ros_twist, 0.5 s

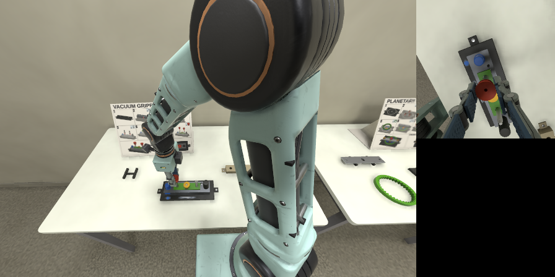R 313 269 122, 0 0 -100, 100 -9 0, 32. Base. Camera 1 133 675, 70 -2 -71, -2 -100 0

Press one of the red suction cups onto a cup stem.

twist: {linear: {x: 0.000, y: -0.001, z: -0.005}, angular: {x: 0.00, y: 0.00, z: 0.00}}
gripper: {position: 0.000}
cmd_vel: {linear: {x: 0.000, y: 0.000}, angular: {z: 0.000}}
